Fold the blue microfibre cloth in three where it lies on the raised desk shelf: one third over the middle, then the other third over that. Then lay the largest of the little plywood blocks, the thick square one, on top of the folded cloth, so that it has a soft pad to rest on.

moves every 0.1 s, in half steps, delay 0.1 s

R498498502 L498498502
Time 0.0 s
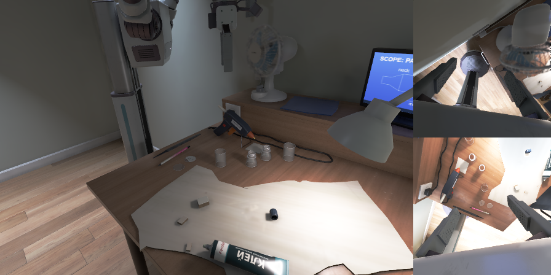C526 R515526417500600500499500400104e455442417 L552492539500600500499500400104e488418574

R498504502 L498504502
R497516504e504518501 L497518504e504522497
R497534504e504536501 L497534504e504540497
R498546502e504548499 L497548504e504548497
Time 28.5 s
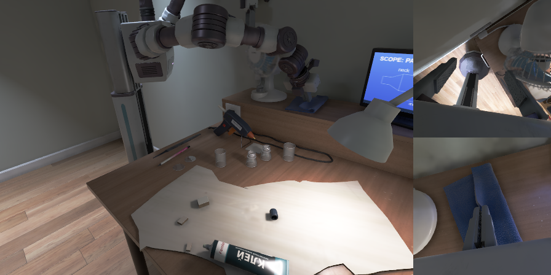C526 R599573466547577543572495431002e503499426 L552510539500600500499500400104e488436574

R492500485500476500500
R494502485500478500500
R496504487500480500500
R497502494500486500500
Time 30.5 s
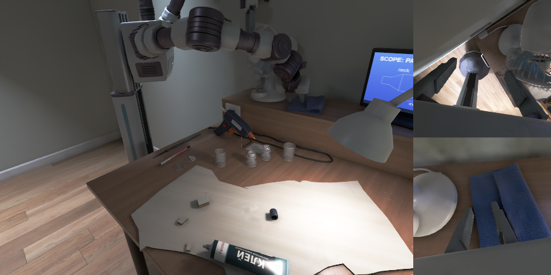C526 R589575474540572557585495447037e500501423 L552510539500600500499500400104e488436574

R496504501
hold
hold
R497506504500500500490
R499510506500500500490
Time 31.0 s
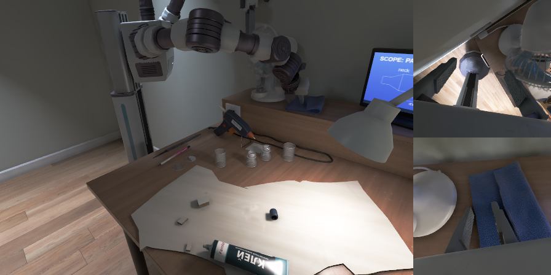C526 R589575474540572557585495447037e500502423 L552509539500600500499500400104e488436574

R499512506500500502490
R499512506500500502490
R497510506500500502490
R495510505499498504490
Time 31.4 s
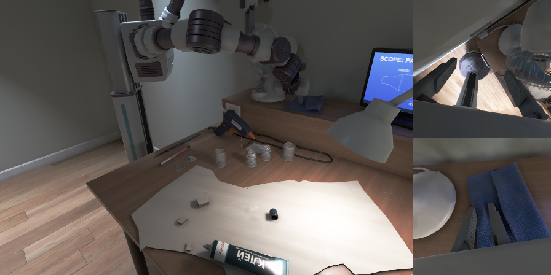C526 R590576475541571557584494447022e500502423 L552509539500600500499500400104e488436574

R494508503499498504492
R494508503500500502494
R494508501500500502495
hold
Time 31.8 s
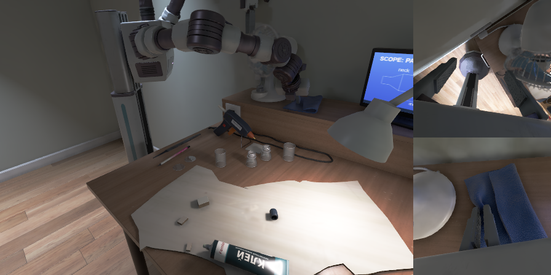C526 R590576475541571557585494447008e500503423 L552510539500600500499500400104e488436574

R496508501
hold
R496498501
R498484500499500504500
R502468498503500508500
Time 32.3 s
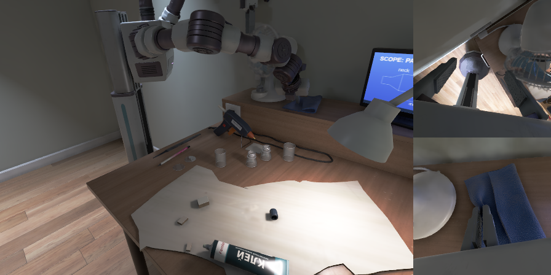C526 R590576475540571557585495447006e500502423 L552509539500600500499500400104e488436574

R509454495507500511500
R515456492510502515500
R524464487511504520500
R530478484513506522500
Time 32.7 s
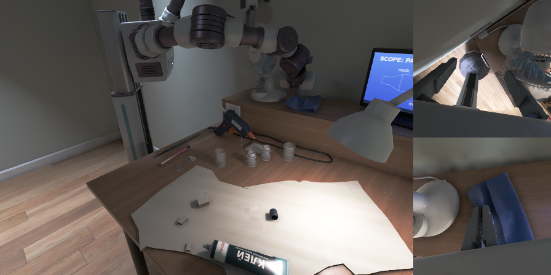C526 R592569473535572560585504447005e503499426 L552509539500600500499500400104e488436574

R535490480513506520490
R535504480513508520500
R533514480513510520500e561556587
R524522487510508515500
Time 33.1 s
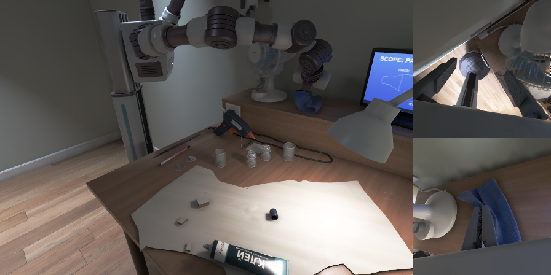C526 R599566469526570566580523445004e514502439 L552510539500600500499500400104e488436574

R509528495505504507500
R500524500
R494510499
hold
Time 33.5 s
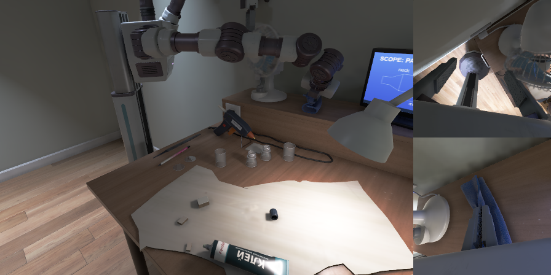C526 R603572467523568569576532443004e521512450 L552510539500600500499500400104e488436574

R494498503
hold
hold
hold
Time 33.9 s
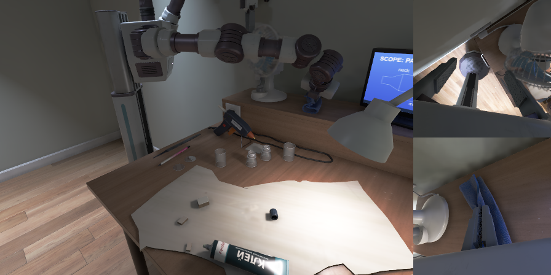C526 R603572467524568569576531443004e521512450 L552509539500600500499500400104e488436574

R491498505
hold
hold
hold
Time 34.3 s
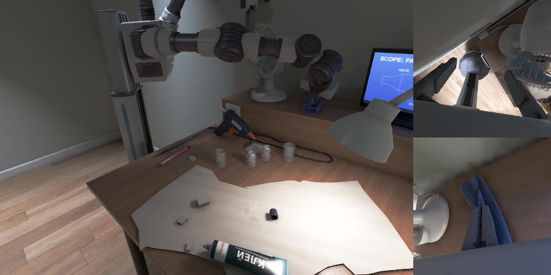C526 R603572467524568569576531443004e520512449 L552509539500600500499500400104e488436574

hold
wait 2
R494496503498500500540
R494490501498500500540
R497470494500500500537
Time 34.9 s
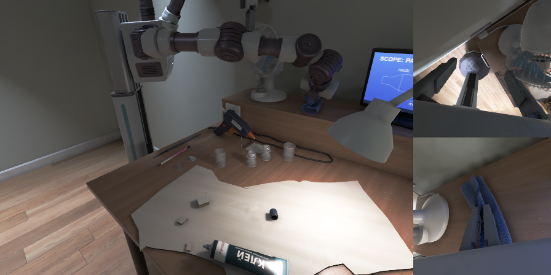C526 R603572467523569569576531443011e520511449 L552510539500600500499500400104e488436574

R496452483498500500500e500486500
R494446467484500496500e493456489
R491450450473498492500
R488458452471498492500
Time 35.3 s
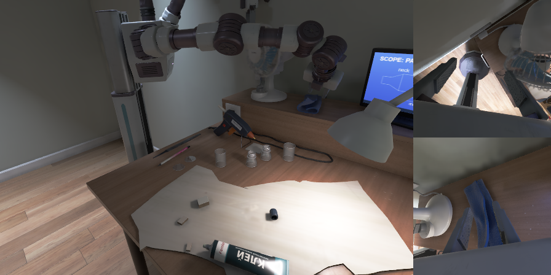C526 R603563461525573564577526441045e519505447 L552510539500600500499500400104e488436574

R489472464477500493500
R492486481486500496500
hold
hold
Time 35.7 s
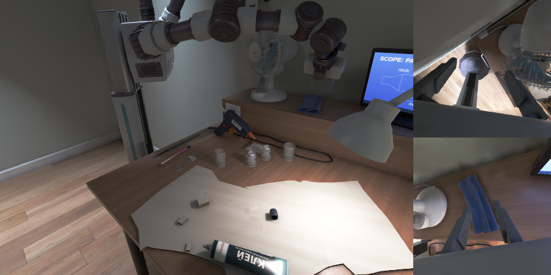C526 R602558454527580553578514439046e516495444 L552509539500600500499500400104e488436574

hold
R490512515499494492484
R482528526496488481500e477504463
R480540530497486479500e474514452
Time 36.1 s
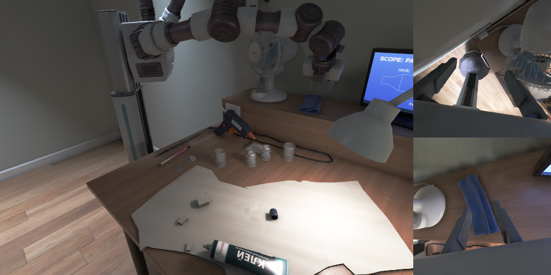C526 R602561455529579554580511441042e516495443 L552510539500600500499500400104e488436574

R482544528496488481500
R489544519498492488500
R495534509
R497518506
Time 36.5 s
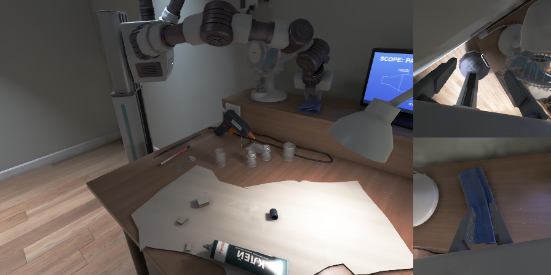C526 R599570460534577554585500447030e510498434 L552509539500600500499500400104e488436574

R496506501
hold
R496496501
hold
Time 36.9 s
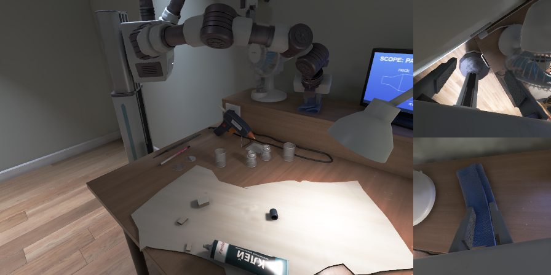C526 R599572460534577554585500447030e510499434 L552509539500600500499500400104e488436574

hold
R500498502
R500496502
hold
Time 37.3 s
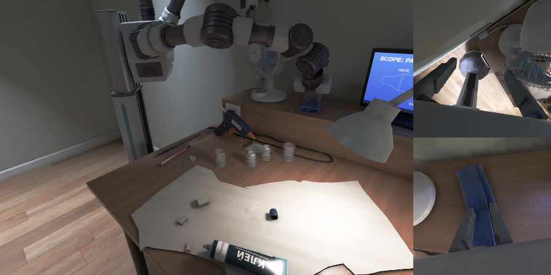C526 R599572460534577554585500447030e510499434 L552510539500600500499500400104e488436574

hold
hold
R497502504500500500490
R499504506500500500470
R499504506
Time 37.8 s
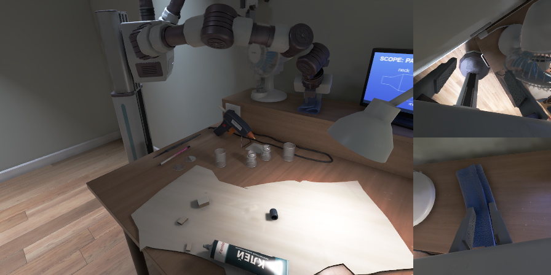C526 R600572460534577555585500447026e510500434 L552509539500600500499500400104e488436574

R499500504
hold
hold
hold
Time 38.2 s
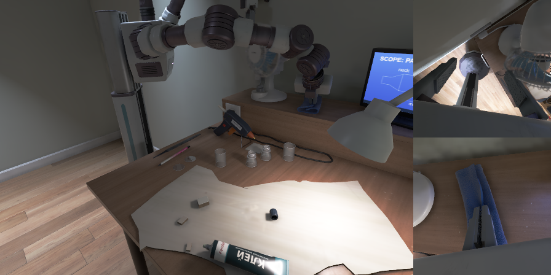C526 R600573460534577555585500447002e511500435 L552510539500600500499500400104e488436574

hold
hold
R496500501
hold
hold
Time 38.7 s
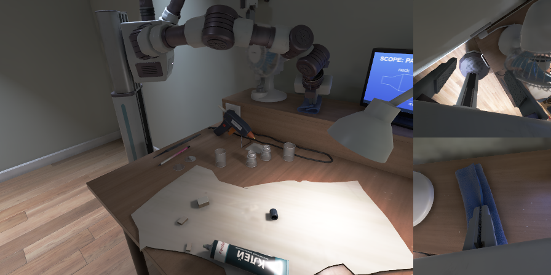C526 R600573460533577555585500447002e511500435 L552510539500600500499500400104e488436574

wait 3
R500492502
R502488498500498500500
R504490497500496500500
R506496497500494500500
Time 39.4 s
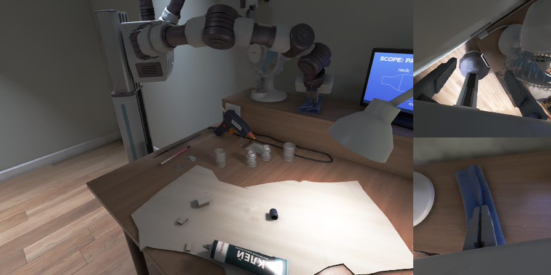C526 R601572460533577555585501448002e511500435 L552509539500600500499500400104e488436574

R508500497500494500500
R506502497500496500500
R502500500
hold
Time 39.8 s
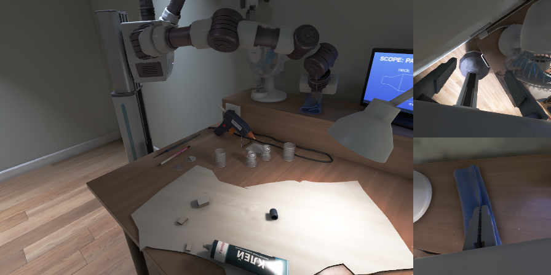C526 R603572458531577556587501451002e515502440 L552510539500600500499500400104e488436574

hold
hold
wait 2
R496492503500498498500
R496484503
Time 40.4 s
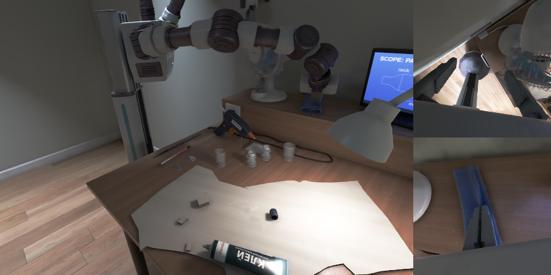C526 R603572458531577556587501451002e515503441 L552510539500600500499500400104e488436574

R498482502500496500500
R500486500500492500500
R506494499500490500500
R506500499498488500500
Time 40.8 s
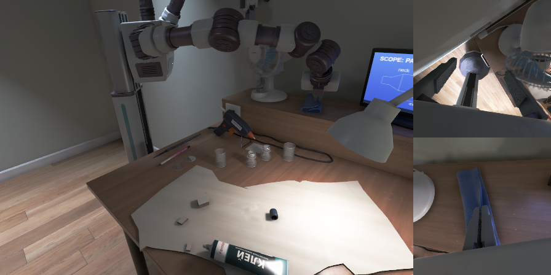C526 R603570458529576558589500454002e517503443 L552509539500600500499500400104e488436574

R504504503498490500500
R499506504500494500500
R494506503
hold
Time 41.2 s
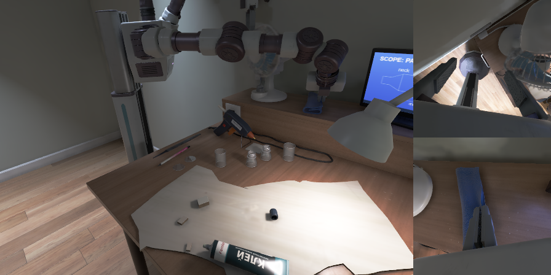C526 R606571457525577559592501460002e522513453 L552510539500600500499500400104e488436574

hold
hold
hold
hold
R492494503500498500540
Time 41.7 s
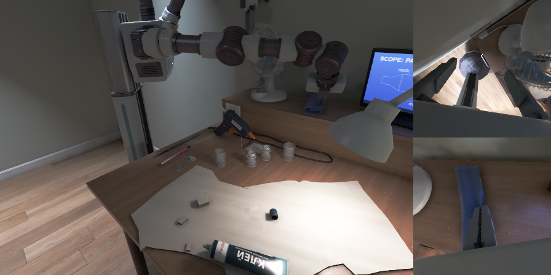C526 R605571457525577559592501460002e522515453 L552509539500600500499500400104e488436574

R492488501500500500540
R493470495498502500540
R494450487498506500536
R487448476497516504500
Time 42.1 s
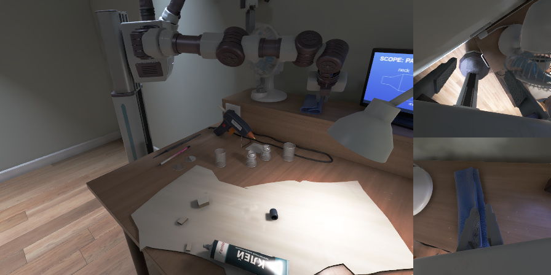C526 R606569456525577559592501460018e522514453 L552510539500600500499500400104e488436574

R480456469497524508500
R467462463497530510500
R449470457495534509500
R427484460495528509500e434448404
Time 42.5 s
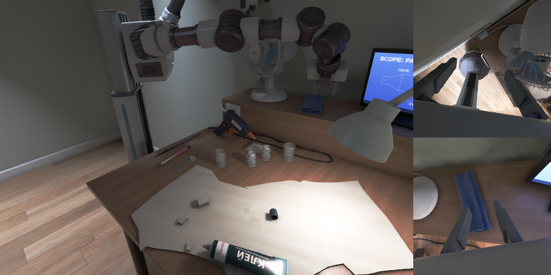C526 R603560449531579553584504446046e520501448 L552510539500600500499500400104e488436574

R406496465495516507500
R398502466497510504500
R394502465498510502500
R389506467496512501500
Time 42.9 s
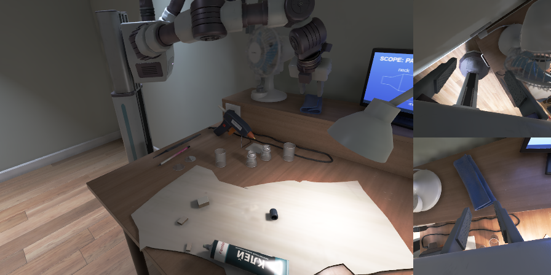C526 R586558440535582546575505434046e500495424 L552509538500600500499500400104e488436574

R389506467498512502500
R390506465498512502500
R392508465498512502500
R392510461500512502500
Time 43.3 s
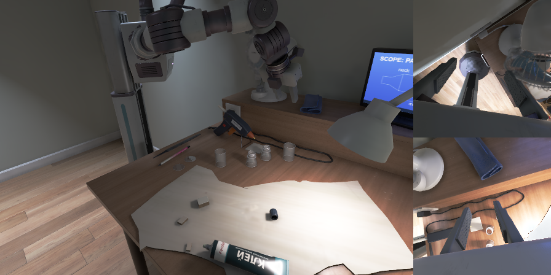C526 R563559433539583540568503427046e474501407 L552509539500600500499500400104e488436575

R395512458500512502500
R402520450498512502500
R415534438498510502500
R427544428500508502500
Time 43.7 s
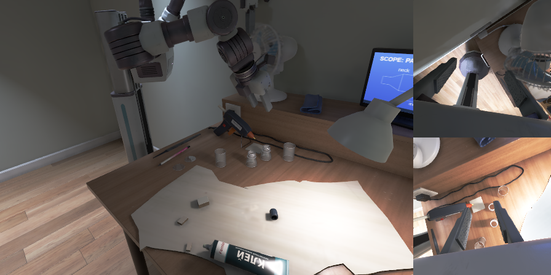C526 R541563423542584535561502421046e451507400 L552509539500600500499500400104e488436574

R432548422499510504500
R434548422498510502500
R432550420496510501500
R434548422496510501500e461518503
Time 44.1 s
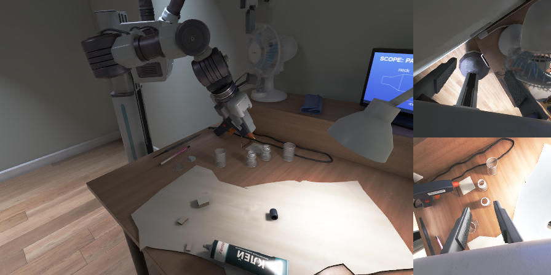C526 R526573406543585531556503417046e437511400 L552510539500600500499500400104e488436574

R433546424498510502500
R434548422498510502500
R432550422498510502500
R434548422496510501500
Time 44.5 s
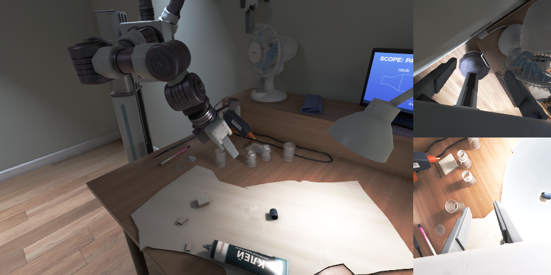C526 R512584389544586527550502413046e429514401 L552509539500600500499500400104e488436574

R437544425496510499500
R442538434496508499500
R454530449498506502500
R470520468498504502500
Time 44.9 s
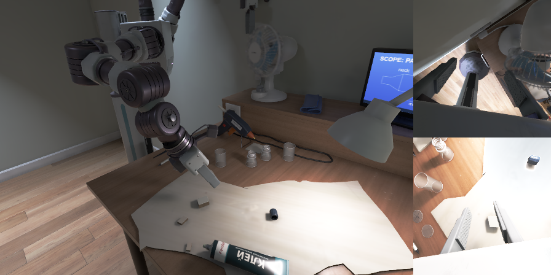C526 R499594373545586523544501410046e426514401 L552509539500600500499500400104e488436574

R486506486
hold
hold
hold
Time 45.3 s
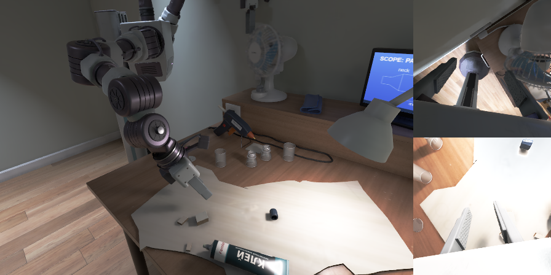C526 R495597369545587521542500409046e427514401 L552510539500600500499500400104e488436574

R500498502
hold
R498500488
R496502469
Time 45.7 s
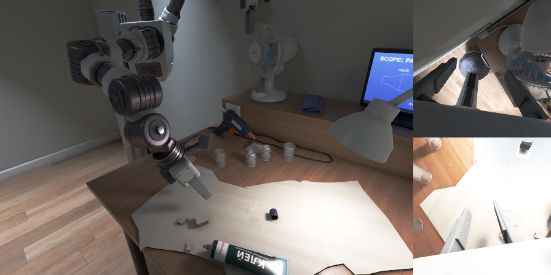C526 R495597368545587521542500409046e427514401 L552510539500600500499500400104e488436574

R496504451
R496506441
R498514441
R496524451
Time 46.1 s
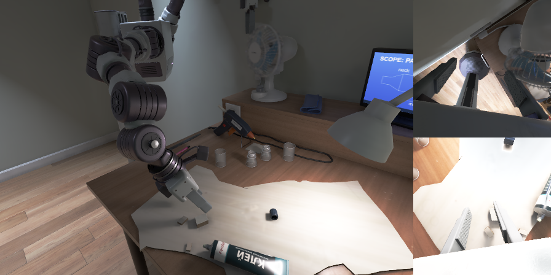C526 R495598357545587521542500409046e440513400 L552510539500600500499500400104e488436574

R495530475
R495530495
R495518505
hold
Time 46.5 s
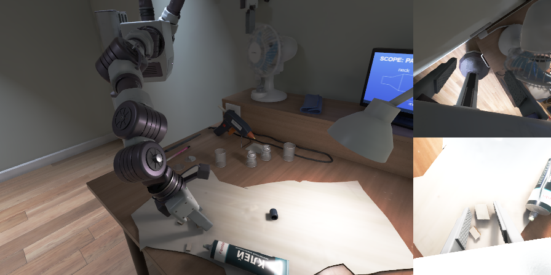C526 R494605352544587522543501410046e447516400 L552509539500600500499500400104e488436575

hold
hold
R499498506500500498473
R501498506
